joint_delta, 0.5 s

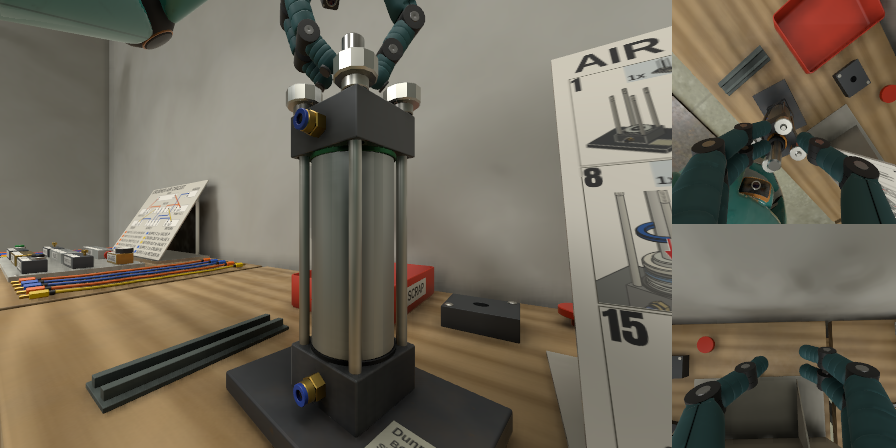R joints 122 76 -56 90 -88 105 -47, 575 -278 264, 34 0 -94, 1 -100 1, 33, tips 0 -26 145, 12 24 146, -12 24 146. L joints 142 76 -68 119 -50 104 40, 347 157 254, 1 1 -100, 74 -67 0, 27, tips 0 22 145, 12 -22 146, -12 -22 146. Torso joints 381. Base. Head 34 0. Camera 169 51 127, 82 57 0, 57 -82 0

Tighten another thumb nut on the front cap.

R502500500499500501500501t500500500i500500500m500500500 L494508485520489478510499t500500500i500500500m500500500 B500500500
